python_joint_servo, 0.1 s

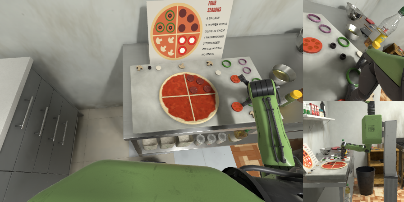R joints 6 34 97 -88 67, 470 -445 954, 0 0 -100, 41 -91 0, 29, tips 15 17 108, 16 76 109, 6 45 65, -10 42 58. Torso joints 847. Camera 114 4 1583, 47 3 -88, 7 -100 0
arm.servo_j([0.109, 0.591, 1.696, -1.534, 1.162])
arm.gripper.move(0.029)
arm.move_thumb(0.015, 0.017, 0.108)
arm.move_index(0.016, 0.076, 0.109)
arm.move_middle(0.006, 0.045, 0.065)
arm.move_ring(-0.010, 0.042, 0.058)
torso.move(0.847)

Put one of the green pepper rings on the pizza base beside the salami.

arm.servo_j([0.118, 0.593, 1.702, -1.559, 1.175])
arm.gripper.move(0.026)
arm.move_thumb(0.016, 0.019, 0.108)
arm.move_index(0.016, 0.075, 0.109)
arm.move_middle(0.006, 0.045, 0.064)
arm.move_ring(-0.010, 0.041, 0.058)
